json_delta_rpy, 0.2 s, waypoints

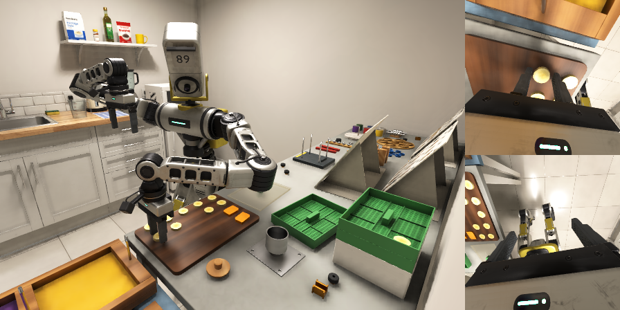R 281 -111 262, 0 0 -100, 0 -100 0, 110. L 435 217 26, 0 0 -100, -18 -98 0, 41. Base. Camera 809 716 486, -78 -51 -35, -55 83 0

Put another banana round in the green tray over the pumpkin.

{"right": {"position": {"x": -0.1, "y": 0.0, "z": -0.1}}, "left": {"position": {"x": 0.0, "y": 0.0, "z": -0.7}, "grip": 0.33}}
